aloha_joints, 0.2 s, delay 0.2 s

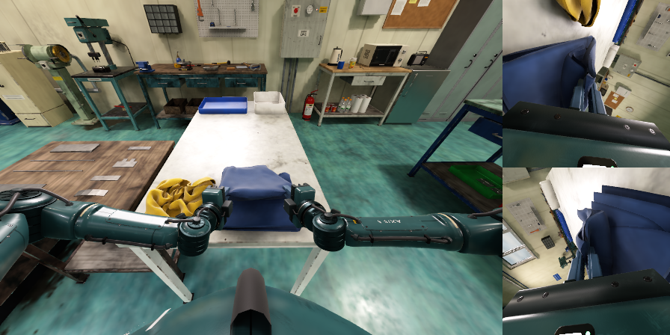R joints 65 49 -101 127 -13 -65 9, 487 -116 106, 90 23 -38, -38 -1 -92, 8. L joints 69 39 -106 125 -10 -77 14, 480 80 105, 91 -18 -38, 39 1 92, 9. Torso joints 381. Base. Head 0 40. Camera 115 0 518, 77 0 -64, 0 -100 0
[1.211, 0.679, -1.846, 2.186, -0.176, -1.341, 0.242, 0.08, 1.137, 0.858, -1.754, 2.209, -0.220, -1.133, 0.158, 0.07, 0.381, 0.000, 0.000, 0.000, -0.001, 0.697]

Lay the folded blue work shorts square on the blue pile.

[1.136, 0.656, -1.930, 2.186, -0.366, -1.418, 0.306, 0.05, 1.022, 0.866, -1.796, 2.218, -0.441, -1.175, 0.226, 0.04, 0.379, 0.000, 0.000, 0.000, 0.001, 0.697]
